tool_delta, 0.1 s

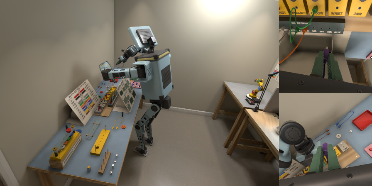R -204 609 1740, -65 72 26, 52 16 84, 11. L -237 803 1660, 49 85 -20, 38 0 93, 11. Base. Camera 995, 4 49 87, 100 -8 0

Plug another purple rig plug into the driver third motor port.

R461510534495497501489 L523492541504502505489 B500500500
